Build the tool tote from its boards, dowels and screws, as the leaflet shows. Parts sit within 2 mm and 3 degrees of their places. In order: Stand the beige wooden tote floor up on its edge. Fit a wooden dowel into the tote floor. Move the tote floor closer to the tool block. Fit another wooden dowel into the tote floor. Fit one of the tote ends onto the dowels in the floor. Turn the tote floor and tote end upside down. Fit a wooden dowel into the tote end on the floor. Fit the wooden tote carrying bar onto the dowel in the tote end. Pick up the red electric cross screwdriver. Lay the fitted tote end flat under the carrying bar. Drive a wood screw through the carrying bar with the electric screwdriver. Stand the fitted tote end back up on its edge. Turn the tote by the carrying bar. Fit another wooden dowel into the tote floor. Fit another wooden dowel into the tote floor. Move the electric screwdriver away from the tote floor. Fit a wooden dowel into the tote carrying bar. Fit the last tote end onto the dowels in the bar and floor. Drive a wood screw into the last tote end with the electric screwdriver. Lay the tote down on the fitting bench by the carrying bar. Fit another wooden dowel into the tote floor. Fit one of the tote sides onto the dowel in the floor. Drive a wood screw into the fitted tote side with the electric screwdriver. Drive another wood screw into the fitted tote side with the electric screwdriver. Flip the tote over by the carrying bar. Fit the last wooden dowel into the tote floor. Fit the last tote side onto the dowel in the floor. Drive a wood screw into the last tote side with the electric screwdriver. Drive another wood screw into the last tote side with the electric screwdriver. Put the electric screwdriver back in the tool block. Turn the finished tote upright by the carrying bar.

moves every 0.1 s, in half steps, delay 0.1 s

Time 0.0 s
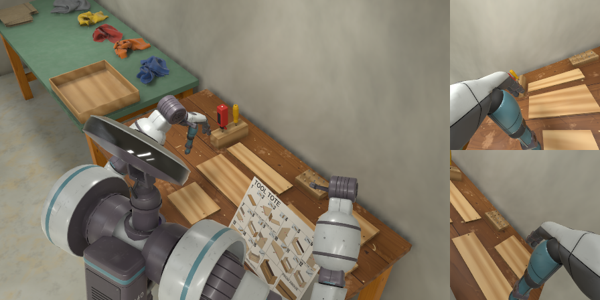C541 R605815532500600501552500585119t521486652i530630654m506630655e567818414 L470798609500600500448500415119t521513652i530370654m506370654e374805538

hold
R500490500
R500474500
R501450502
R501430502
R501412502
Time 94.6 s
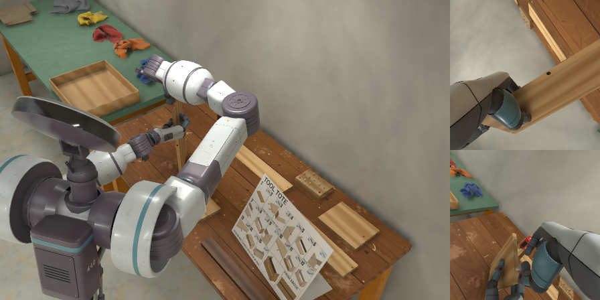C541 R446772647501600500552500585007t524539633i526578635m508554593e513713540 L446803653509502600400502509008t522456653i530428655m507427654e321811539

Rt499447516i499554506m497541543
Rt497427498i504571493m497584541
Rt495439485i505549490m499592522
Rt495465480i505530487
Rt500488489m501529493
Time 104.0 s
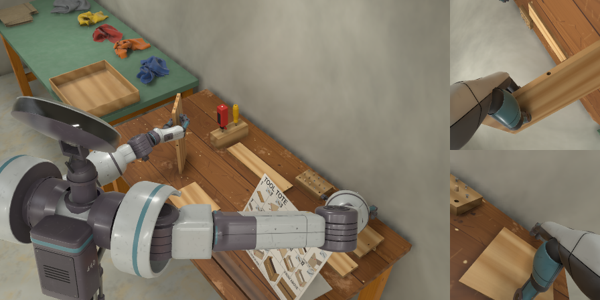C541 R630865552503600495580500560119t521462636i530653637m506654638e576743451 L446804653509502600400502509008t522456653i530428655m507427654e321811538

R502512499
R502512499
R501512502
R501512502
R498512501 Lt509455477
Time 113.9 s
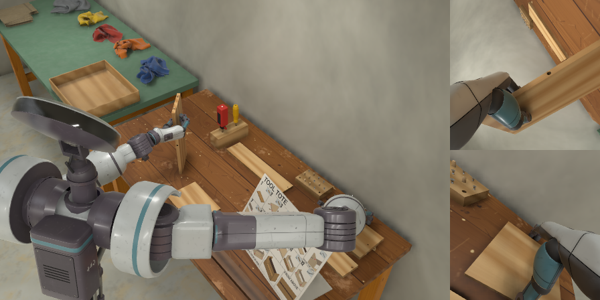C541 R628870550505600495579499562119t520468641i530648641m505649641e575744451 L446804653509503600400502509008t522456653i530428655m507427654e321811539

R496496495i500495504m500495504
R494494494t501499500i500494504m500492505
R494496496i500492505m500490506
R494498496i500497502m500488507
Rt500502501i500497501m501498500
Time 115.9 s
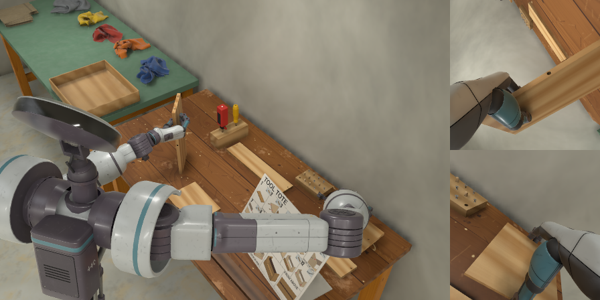C541 R625857549505600495578500562119t522474645i530639648m506639649e577739443 L446803653509503600400502509008t522457653i531428655m505428654e321811539

R435448543498490501500
R420448555498488501500
R414448557498488501500
R412448557500488500500
R412448557500486500500t498513503i500484505e499486526 Lt507455477i498534482
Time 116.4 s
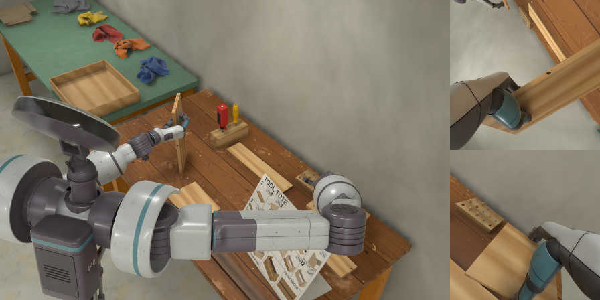C541 R609843560505600495573500568119t522474645i530639648m506639649e578734443 L446803653509503600400502509008t523456653i531428655m505428653e321811539

R415446559498486501500e498482530
R413446559498486501500e498484535
R412446557498486501500e496488536
R412446557501484502500e495486538
R415446559501484502500t497511503i500484505m500492502e494484541
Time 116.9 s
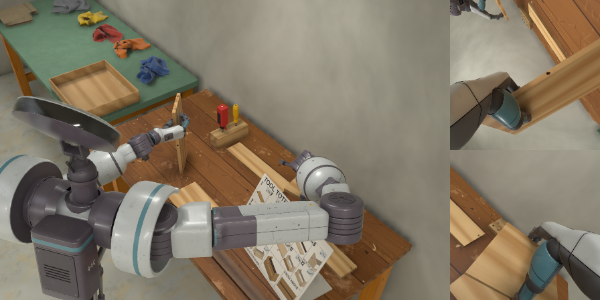C541 R587830575506600495564500577119t522475645i530640648m506640649e577731451 L446804653509503600400502509008t522456653i530428655m505428653e321811539

R414450557498484501500e493486545
R412448557498482501500e492486548
R412444557500482500500i499483506e490484548
R414444557500482500500e487482552 Lt506455477m502514493
R419448553500484500500e486482550
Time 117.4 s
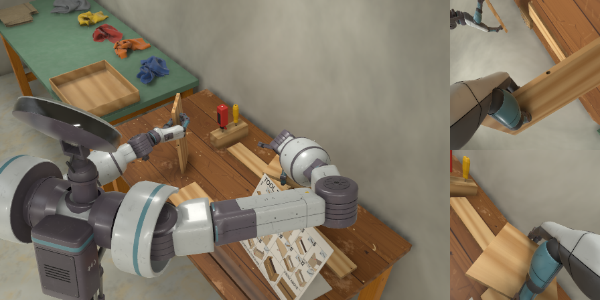C541 R564817590506600496552501586119t521475645i530640648m506640649e575727462 L446804653509503600400502509008t522456653i530428655m505428653e321811539

R448468534500490500500t499511504e491488533
R479488512
hold
R503500497501500502500
hold
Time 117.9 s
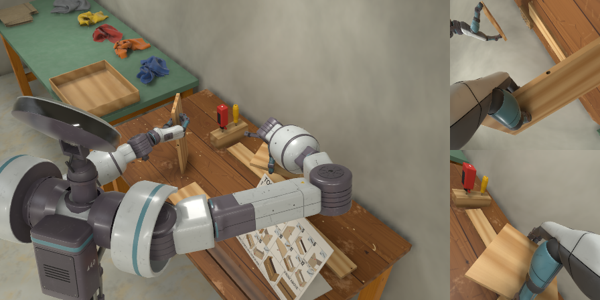C541 R553810597507600496545501589119t521473645i530639649m506639649e573725469 L446804653509503600400502509008t522456653i530428655m505428653e321811539

R500498500t500512503
hold
hold
hold
R500498500
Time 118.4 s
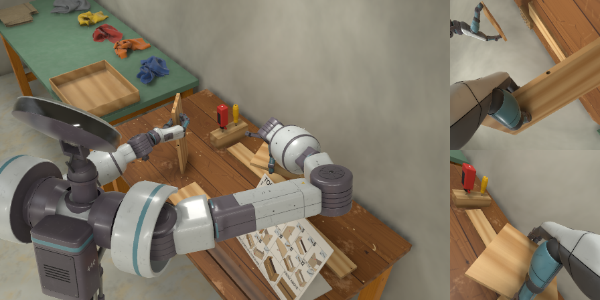C541 R553810597506600496545501589119t522474645i530639649m506639649e573725469 L446804653509503600400502509008t522456653i530428655m505428653e321811539

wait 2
R464476524500492500500
R429456545500486500500
R409442561500482500500e476476564
R410446558499482498500e475472565 Lt505455477
R412444557499482498500e471474566
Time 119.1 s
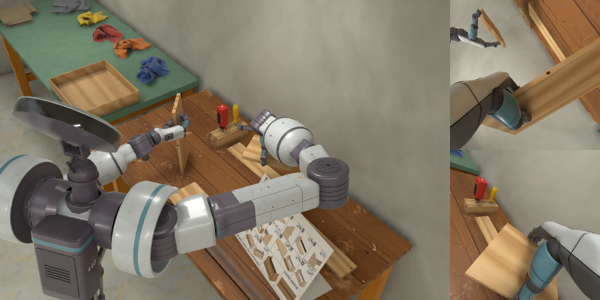C541 R542803604506600497538501593119t522474645i530639649m506639649e571722476 L446804653509503600400502509008t522456653i530428655m505428653e321811539

R414446555500482500500e470478564
R414444557501482502500e468476563
R415446559500482500500e464478564
R412446557500484500500e460478566
R412446557500484500500e458476564
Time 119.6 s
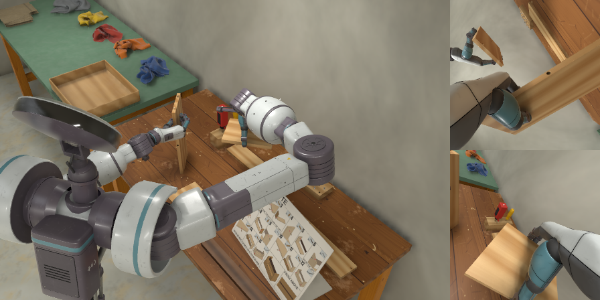C541 R520789619507600497522501597119t522474645i530639649m506639649e563716493 L446804653509503600400502509008t522456653i530428655m505428653e321811539

R412446557500486500500e454476566
R414444557502488499500t498510503i500483505e449476565
R414446557503492501500e447476564
R414446557501494502500e442476564
R414446557500496500500e437476566
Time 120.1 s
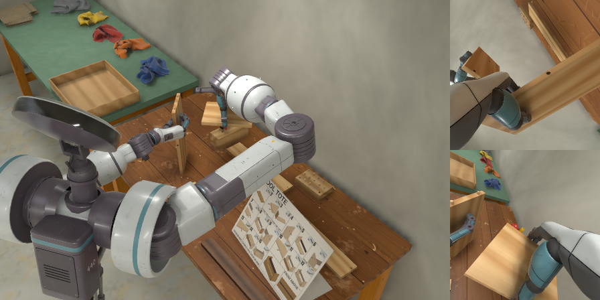C541 R498776634508600498511501599119t522474645i530639649m506639649e550710510 L446804653509503600400502509008t522456653i530428655m505428653e321811539

R412444557e430474566
R414446557e429474562
R417450554e429478556
R429460545e436484547
R443472536e447490536
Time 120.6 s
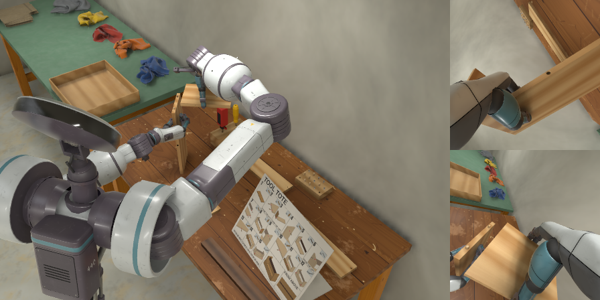C541 R476763648507600497509502600119t522474645i530639649m506639649e533704526 L446804653509503600400502509008t522456653i530428655m505428653e321811539

R462502524e463502526
R476526515e479512518 Lt504455477
R490540508e493518509
R497546503e499522504
R500538500
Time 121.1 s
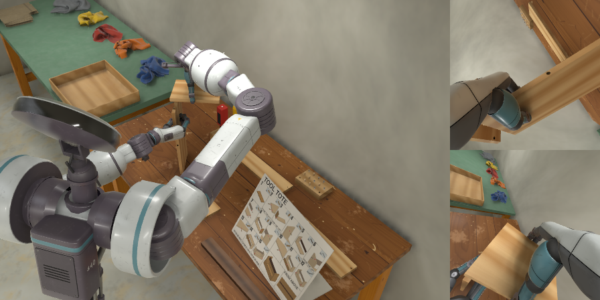C541 R466765654508600497509502600119t522474645i530639649m506639649e524705533 L446804653509503600400502509008t521456653i529428655m505428653e321811539

R499534498
R499520498
hold
hold
hold
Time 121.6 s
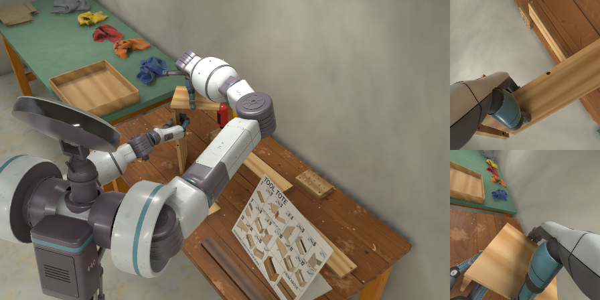C541 R467772655507600498510501600119t522474645i530639649m506639649e524709533 L446804653509503600400502509008t521456653i529428655m505428653e321811539

hold
Rt498509502i500482505
R501498497
R501500497
hold
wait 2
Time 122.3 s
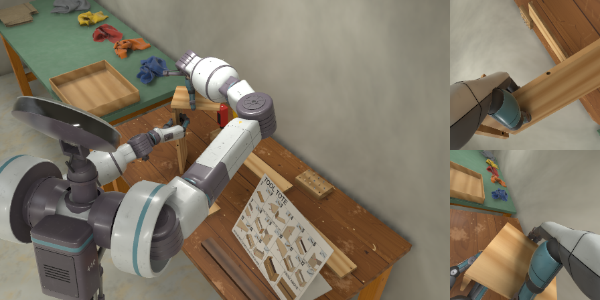C541 R467772654507600498510501600119t522474645i531639648m506639649e524709533 L446804653509503600400502509008t521456653i529428655m505428653e321811539

L500504500
L499508498
L499508498
hold
hold
hold
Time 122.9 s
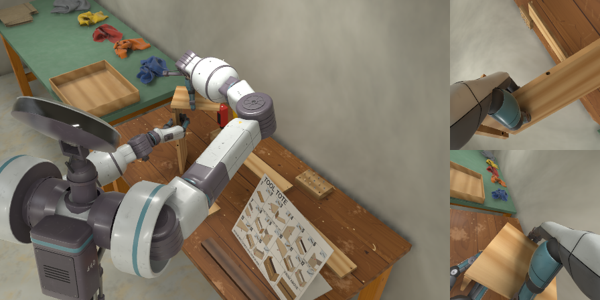C541 R467772654507600498510501600119t522474645i531639648m506639649e524709533 L446804653509502600400502509008t521456653i529428655m505428653e321811538

R499502503501500497500
R498506505502498495500
R497510503501498496500
R499512503501498496500
R501510502
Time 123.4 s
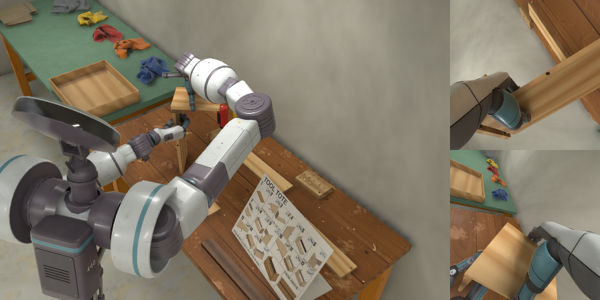C541 R466774655510600499509500600119t522474645i531639648m506639649e523709534 L446804653509502600400502509008t521456653i529428655m505428653e321811538

R501510502
R502506499
R500506500
R500504500
hold
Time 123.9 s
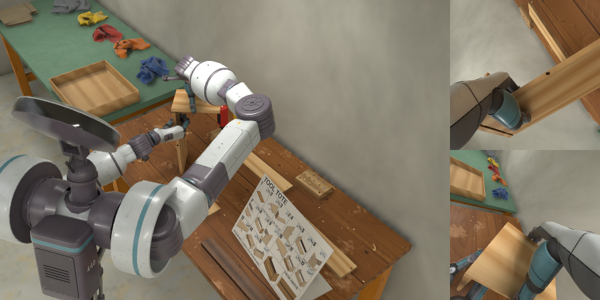C541 R467776655511599499508500600119t522474645i531639648m507639649e523711534 L446804653509502600400502509008t521456653i529428655m505428653e321811538

hold
hold
R501502502
R501504502
hold
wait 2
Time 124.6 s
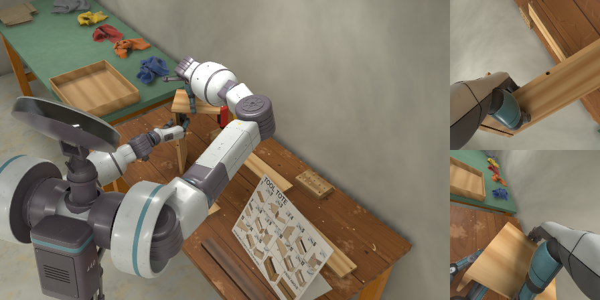C541 R467777655511599500508499600119t522474645i530639648m506639649e524711534 L446804653509502600400502509008t521456653i529428655m505427654e321811538

hold
Rt500509502i499481506m499492501
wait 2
R499502503
Rt501506502i500485505m499494501
Rt500502501i500495502m500498501
R501502502t500499500i500501500m500501500
Rt498500499m500501499
Rt497499499i500500499m500501499
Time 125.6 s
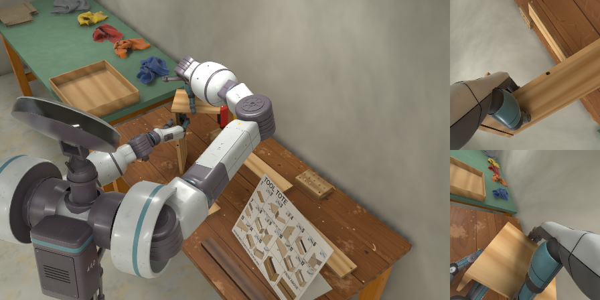C541 R467777655511599500508500600119t522473645i530641647m506641649e524711534 L446804653509502600400502509008t521456653i529428655m505427654e321811538

Rt498499499i500500499m500501499
Rt501497498i500502497m500503497
Rt499493496i500508493m500507494
Rt499489491i500511491m500510492
Rt500492492i500510492m500510492
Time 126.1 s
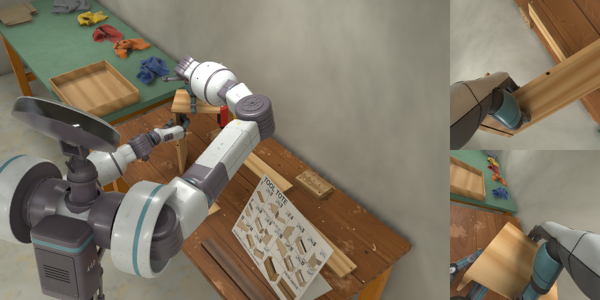C541 R467777655511599499508500600119t521467641i530646643m506646644e523711534 L446804653509502600400502509008t521456653i529428655m505427653e321811538

Rt502498496
Rt502501500
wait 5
R499502503
hold
hold
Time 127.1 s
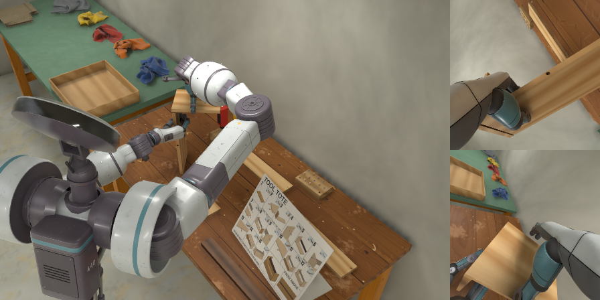C541 R467777655511599499508500600119t522462636i530654636m506654638e523711534 L446804653509502600400502509008t521456653i529428655m505427654e321811538

hold
R500488500e499488498
R500476500t500501502i500499501m500498501e499482498
R496468501t500505505i500495505m500495505e497480499
R492476501499500503500t500509506i500492507m500491507
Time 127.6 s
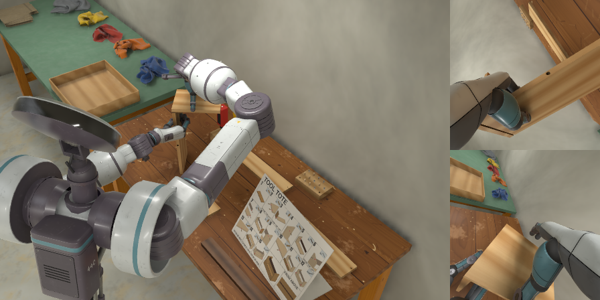C541 R466774655511599499508500600119t522463637i530653637m506653638e523709534 L446804653509502600400502509008t521456653i529428655m505427654e321811538

R484482502t500511508i500489509m500490509
R480490503499500504500i500488508m500489508
R477496502i500488508m500489508
R477498502501500504500t500503501i500488507m500488507
R475498503501500504500i500489506m500488505
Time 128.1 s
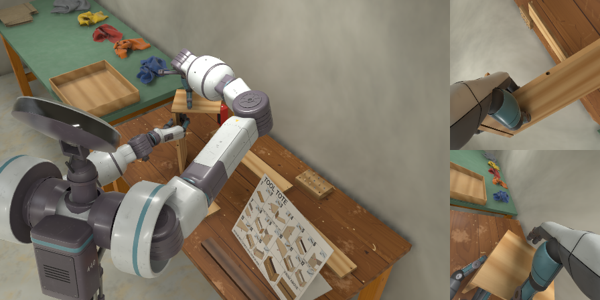C541 R462771655508600499508500600119t522475646i530638649m506638651e522708535 L446804653509502600400502509008t521456653i529428655m505427654e321812538

R475498503t500504502i500489504m500488503
R475498503499500504500t500506504i500489502m500489501
R477498502t500509505i500491501m500489500
R477498502501500504500t500511505i500492500m500489500
R477498502501500504500t500511503m500495500e489494506
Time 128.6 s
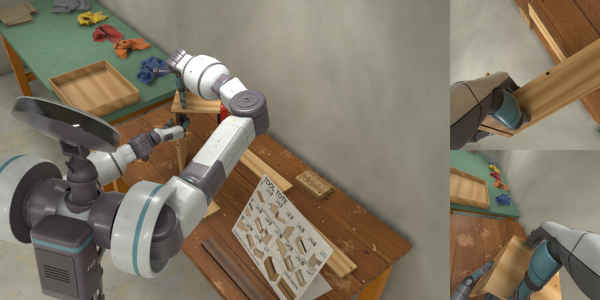C541 R456770656505600499508500600116t521483650i530621655m506620654e519709536 L446804653509502600400502509008t521456653i529428655m505427654e321812538

R477498502t500511502i500495500m500495500
R477498502499500504500t500508501i500495500m500497500
R475498503t500508500
R478498504499500504500t500505500
R478500504t500504500
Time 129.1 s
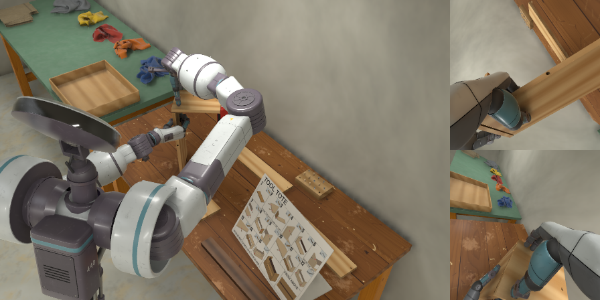C541 R449769656502600500508500600094t522498653i530613654m506613654e517708537 L446804653509502600400502509008t521456653i529428655m505427654e321811538

R480504503501500504500
R485510501t500507501i500495501m500497500
R494516500t500501500i500499500m500499500
R498518501t500501500
R498520501t500509500i500495500m500497500
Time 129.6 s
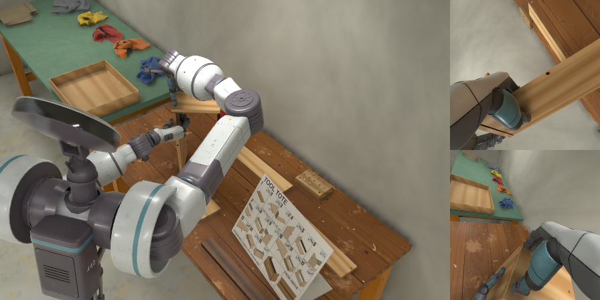C541 R446771656500600500508500600087t522503654i530610655m506611654e515710539 L446804653509502600400502509008t521456653i529428655m505427654e321811538

R500522500t500501500i500502500m500501500
R500528500m500502501 Li500535481
R500534500i500504500e499508503
R501538502i500504500
R501542502i500501500m500502501
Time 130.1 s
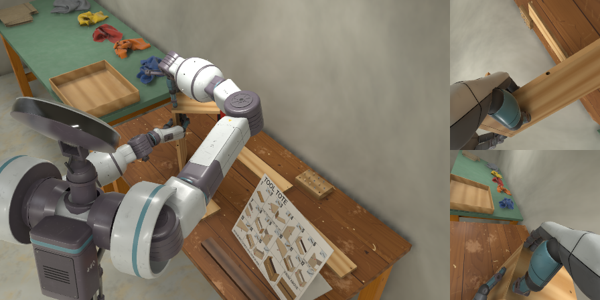C541 R446772656500600501508499600087t521504654i530612655m506611654e515711539 L446804653509502600400502509008t521456653i529428655m505428653e322811538

R502548499t500499499m500503501
R502548499
Ri500499500
Ri500498500m499503502
Rt501500501
R503542501i500497500m500504503
R503522501t502500501
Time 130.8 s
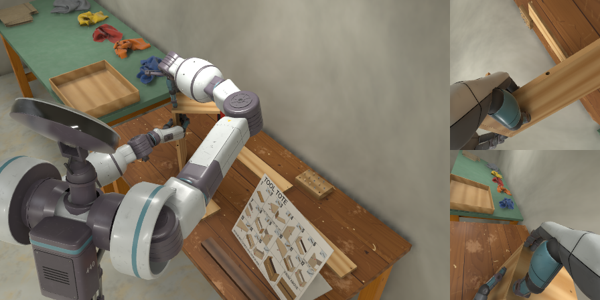C541 R446773656500600501508499600089t520504652i530614655m506612653e514711539 L446804653509502600400502509008t520456653i529428655m505427654e322811538

R503496501
R503470501
R501450504i500501500e497470497
R499456503m500499499
R499482498t499500500m500498498
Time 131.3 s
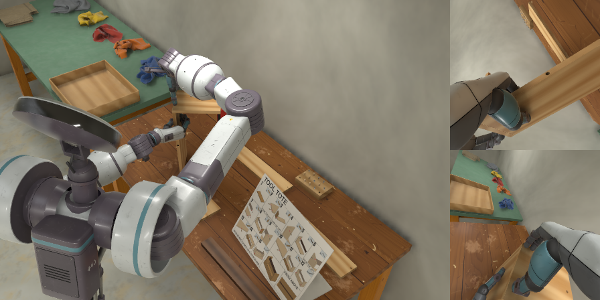C541 R446768657500600501508499600089t522504653i530611655m506615656e515708538 L446804653509502600400502509008t520456653i528428655m505427653e321812539

Rm500497498
R501504502
hold
hold
R500506500
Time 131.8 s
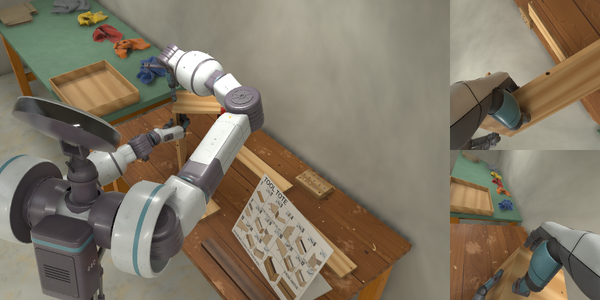C541 R446765656500600500508500600088t521503653i530612655m506612654e515707538 L446804653509502600400502509008t520456653i529428655m505427654e321812538

R498510501
hold
hold
hold
R502484499 L509504501499500504500
R506466498499498498500 L519504499501500508500
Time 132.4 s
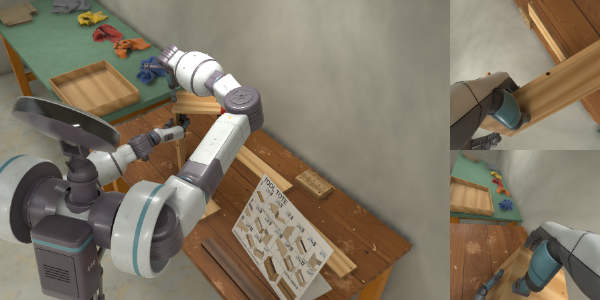C541 R446766656500600500508500600088t521503653i530612655m506612654e515707538 L446804653509502600400502509008t520456653i529428655m505427654e321811538

R527454482503494490500 L530506500500500513500
R554464461506486483500e550464463 L535508498499500515500
R578470444508482476500e572462446 L540510498500500517500
R587474436509478471500e579466437 L542512499501500519500
R591484433508478469500e582474432 L542514499501500519500
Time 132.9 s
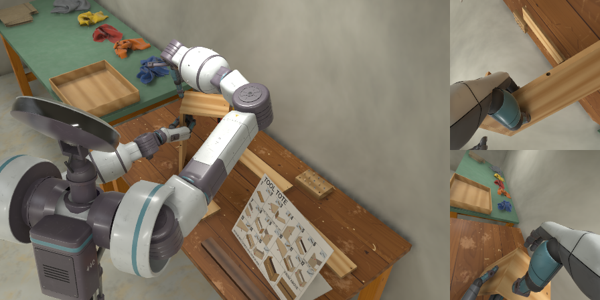C541 R455756650511599505500495600088t521503653i530612655m506612654e524700531 L453804653509502600401491509008t520456653i529428655m505427654e325807545

R589482434509478471500e580476426 L540514500499500520500
R589482434509478471500e577476421 L540516500498500518500
R589480434508478469500 L539516501499498520500
R590484433506478470500 L538518499501498519500
R591484435506478475500e570494411 L539518501501498519500
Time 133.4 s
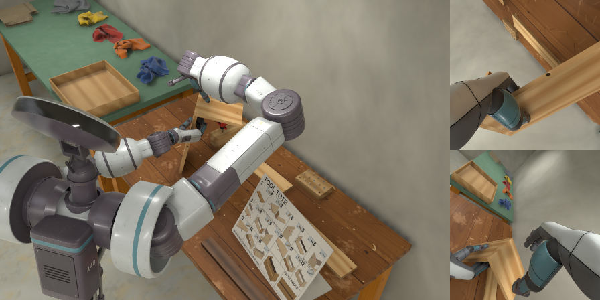C541 R479750633535592519478488597088t521503653i530612655m506612654e544694512 L465806652509503600404475509008t519456653i528428655m505427654e333801553

R591488435504480477500e568496405 L539520501499500520500
R592488430503484480500e562500403 L542510499500500517500
R590488425501486485500e559506400 L542506498502500516500
R592492424498488488500e556512397 L540512494500500517500t509456477i500534482
R592498424495488493500e550518397 L538518495500500517500
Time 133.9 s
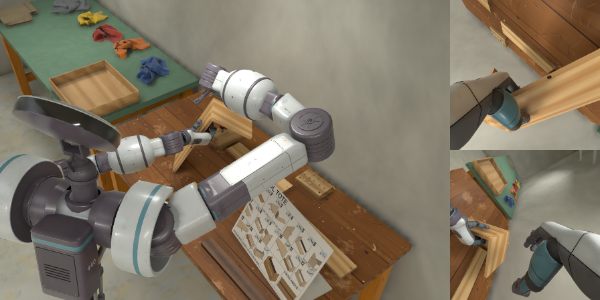C541 R503746616548582531460490591088t521503653i530612655m506612654e561694487 L475811652507503600409459508008t518456653i529429654m506425654e343797559

R590498427494490496500e545518394 L539516496500500517500
R590504427491492499500e539520396 L537522497500500517500
R590508427491492499500 L537526495500500517500
R590502427492492501500 L535520498500500517500
R590506425489494504500 L537520495501500519500
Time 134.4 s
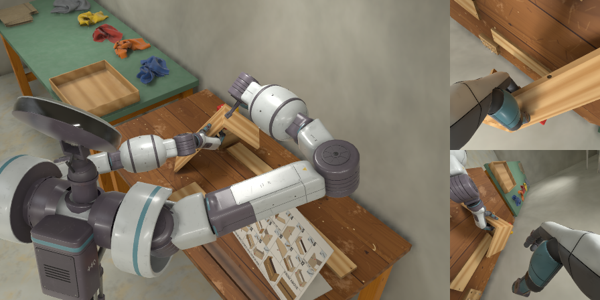C541 R527746597549581532451495587088t521503653i530612655m506612654e573699460 L485816651507504600417445508008t519456653i530429654m506425654e354793562

R590512425486496509500 L535524496501500519500
R590516425486496514500e514534405 L533528497500500517500
R588522425485498518500e509534414 L532526499500500517500
R588524425484498521500e505536421 L531520497500500517500t509456478
R587526424483500523500e503538431 L526498497501500515500
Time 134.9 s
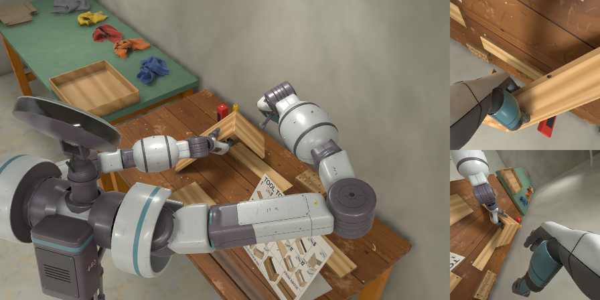C541 R549749578540588526446499584088t521503653i530612655m506612654e577709435 L494823651507504600427433507008t519456653i530429654m506425654e366790564

R587528424484500525500e500532436 L519478495500500511500
R585530424484500525500 L508456499
R586526426481500524500 L500444500
R585530424481500524500 L487450498501500504500
R581528430483500523500 L480456499502498506500
